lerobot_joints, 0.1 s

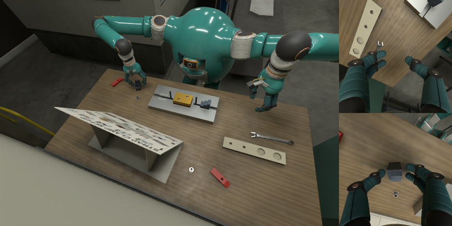R joints 105 86 -62 132 104 -91 -54, 385 -227 30, 0 0 -100, -58 81 0, 44, tips 0 -31 145, 12 30 146, -12 30 146. L joints 130 114 -72 123 -60 107 -95, 342 372 161, 0 0 -100, -74 -67 -1, 42, tips 0 30 145, 12 -29 147, -12 -29 147. Torso joints 377. Base. Camera 793 299 660, -42 -34 -84, -51 86 -9
{"right_j1.pos": 104.7, "right_j2.pos": 86.4, "right_j3.pos": -62.2, "right_j4.pos": 132.3, "right_j5.pos": 103.8, "right_j6.pos": -90.8, "right_j7.pos": -53.8, "right_grip.pos": 35, "right_thumb_x.pos": 0.0, "right_thumb_y.pos": -30.8, "right_thumb_z.pos": 145.4, "right_index_x.pos": 11.5, "right_index_y.pos": 29.9, "right_index_z.pos": 146.4, "right_middle_x.pos": -11.5, "right_middle_y.pos": 29.9, "right_middle_z.pos": 146.4, "left_j1.pos": 129.8, "left_j2.pos": 114.4, "left_j3.pos": -72.1, "left_j4.pos": 123.5, "left_j5.pos": -60.4, "left_j6.pos": 106.9, "left_j7.pos": -95.1, "left_grip.pos": 33, "left_thumb_x.pos": 0.0, "left_thumb_y.pos": 30.1, "left_thumb_z.pos": 145.0, "left_index_x.pos": 11.5, "left_index_y.pos": -28.5, "left_index_z.pos": 146.8, "left_middle_x.pos": -11.5, "left_middle_y.pos": -28.7, "left_middle_z.pos": 146.6, "t1.pos": 376.8, "forward.pos": 0.0, "left.pos": 0.0, "turn_left.pos": 0.0}

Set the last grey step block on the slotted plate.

{"right_j1.pos": 104.6, "right_j2.pos": 86.4, "right_j3.pos": -62.2, "right_j4.pos": 132.4, "right_j5.pos": 103.8, "right_j6.pos": -90.7, "right_j7.pos": -53.8, "right_grip.pos": 28, "right_thumb_x.pos": 0.0, "right_thumb_y.pos": -26.3, "right_thumb_z.pos": 145.4, "right_index_x.pos": 11.5, "right_index_y.pos": 25.4, "right_index_z.pos": 146.4, "right_middle_x.pos": -11.5, "right_middle_y.pos": 25.4, "right_middle_z.pos": 146.4, "left_j1.pos": 129.8, "left_j2.pos": 114.4, "left_j3.pos": -72.1, "left_j4.pos": 123.5, "left_j5.pos": -60.4, "left_j6.pos": 106.9, "left_j7.pos": -95.0, "left_grip.pos": 33, "left_thumb_x.pos": 0.0, "left_thumb_y.pos": 30.0, "left_thumb_z.pos": 144.8, "left_index_x.pos": 11.5, "left_index_y.pos": -28.7, "left_index_z.pos": 146.8, "left_middle_x.pos": -11.5, "left_middle_y.pos": -28.5, "left_middle_z.pos": 146.6, "t1.pos": 376.8, "forward.pos": 0.0, "left.pos": 0.1, "turn_left.pos": 0.0}
